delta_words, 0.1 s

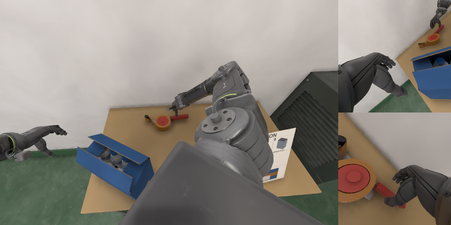R 42 697 583, 2 100 -8, -20 9 98, 50, tips 13 8 104, 18 71 105, 3 71 105, -11 71 102, -23 73 92. L -400 447 228, 9 99 7, -1 7 -100, 69, tips 13 1 105, 17 -81 106, 3 -81 105, -10 -81 102, -23 -81 89. Base. Head -55 50. Camera 791, 0 77 64, 100 0 0

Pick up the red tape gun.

R right 1 down 18 open 1t500500500i500500500m500500500r500501500l500500500 L right 0 open 1t500500500i500500500m500500500r500500500l500500500 B500500500
